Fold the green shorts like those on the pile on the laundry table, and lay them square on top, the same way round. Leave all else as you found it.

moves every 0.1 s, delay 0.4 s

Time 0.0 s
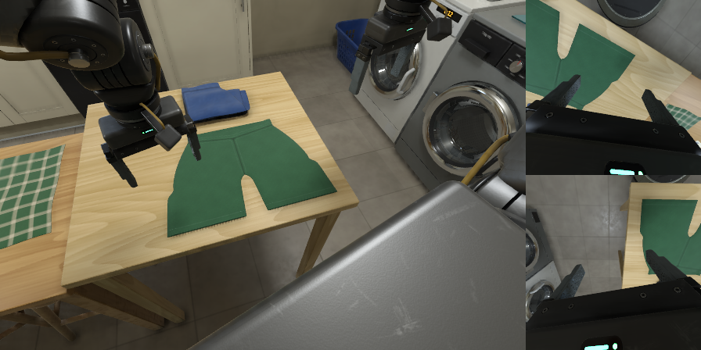C554 R562582369500600500414500449110e603492325 L459596322500600500414500449110e422499276 E469554

hold
B504500494
B513500480
B525499461
R501502502 B534498446
L501502504 B537498441
R502501501 B536498445
B529499455
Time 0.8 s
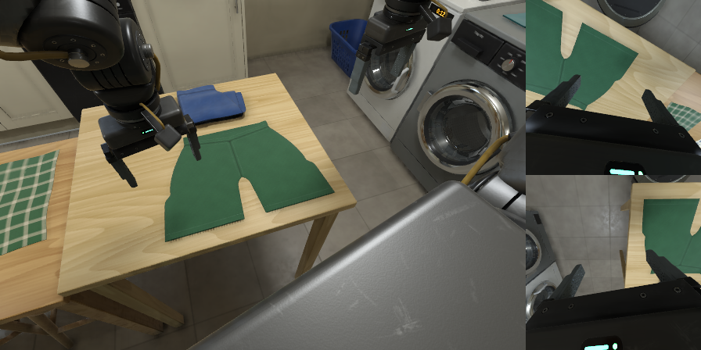C554 R562581369500600500414500449110e602492327 L459596322500600501414500448110e422499275 E469554

B519499470
R499499498
R498498498 L499498497
hold
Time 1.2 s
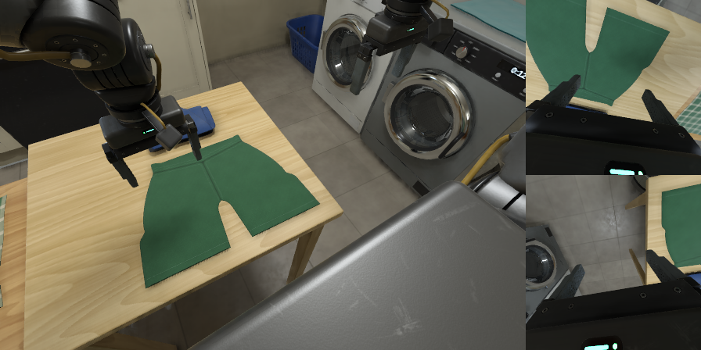C554 R563582368500600499414500449110e603492324 L459596322500600500414500449110e422499273 E469554

hold
hold
hold
hold
